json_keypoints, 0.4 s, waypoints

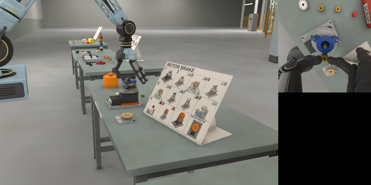R 680 150 157, 0 0 -100, 80 -60 0, 14, tips 0 -20 159, 30 105 172, 0 18 161, -30 104 173. Base. Camera 186 -1097 472, 40 87 -28, 91 -42 0
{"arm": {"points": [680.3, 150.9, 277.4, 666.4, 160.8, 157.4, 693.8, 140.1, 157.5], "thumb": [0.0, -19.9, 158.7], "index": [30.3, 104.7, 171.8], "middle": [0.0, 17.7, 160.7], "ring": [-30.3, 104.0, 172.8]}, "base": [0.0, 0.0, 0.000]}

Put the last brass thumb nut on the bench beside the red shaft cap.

{"arm": {"points": [680.3, 151.2, 283.3, 672.2, 156.7, 163.3, 688.2, 144.6, 163.3], "thumb": [0.0, -2.3, 147.4], "index": [30.3, 96.1, 175.5], "middle": [0.0, -10.3, 142.9], "ring": [-30.3, 107.9, 170.0]}, "base": [-0.1, 0.0, 0.000]}
